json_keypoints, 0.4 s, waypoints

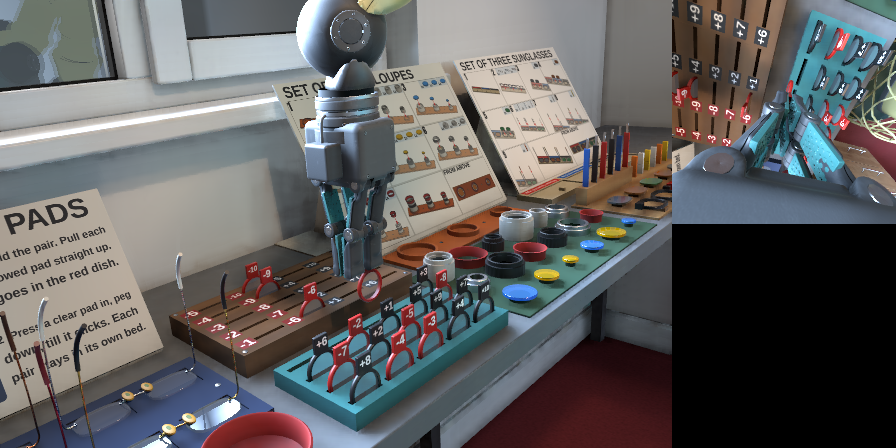R 574 -2 71, 0 0 -100, -99 10 0, 3. Camera 198 463 294, 63 -72 -30, -77 -64 -8
{"arm": {"points": [574.1, -1.6, 191.0, 585.8, -2.9, 71.0, 563.2, -0.6, 71.0]}}

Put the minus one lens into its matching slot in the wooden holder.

{"arm": {"points": [621.5, 71.5, 199.6, 631.8, 70.4, 79.6, 611.9, 72.4, 79.6]}}
